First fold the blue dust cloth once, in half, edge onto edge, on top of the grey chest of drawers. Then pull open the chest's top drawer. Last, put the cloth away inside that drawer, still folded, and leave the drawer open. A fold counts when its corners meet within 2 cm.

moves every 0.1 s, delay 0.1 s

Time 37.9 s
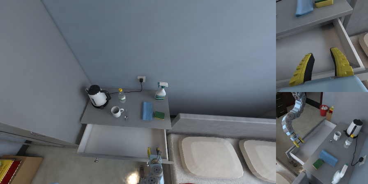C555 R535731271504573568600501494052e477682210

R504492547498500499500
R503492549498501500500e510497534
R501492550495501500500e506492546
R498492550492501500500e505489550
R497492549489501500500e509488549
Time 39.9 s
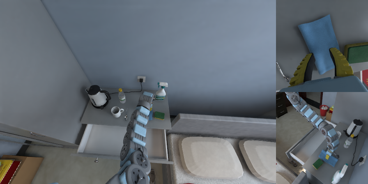C555 R526726355501600499599499489048e507648303

R499506498
hold
hold
R501505500
R502510500
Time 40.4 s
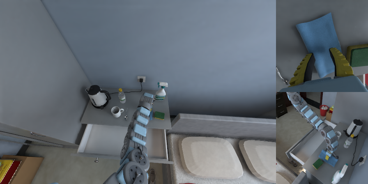C555 R525729355500600500599500488048e507651303

R501510499
R499508499
R499505500
hold
hold
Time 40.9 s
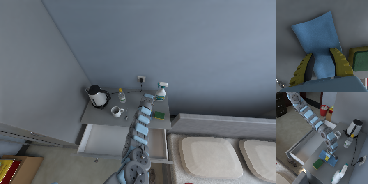C555 R526733355500600500599500488048e509651303

R500501499500500500490
R501502499500500500490
R501502499500500500490
R502502499500500500490
R502502499500500500490
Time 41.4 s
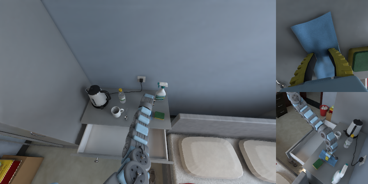C555 R526733355500600500599500488036e509651303

R501502499500500500490
R499502499500500500490
R498502499500500500490
R498502499499500500490
R499502499499500500492
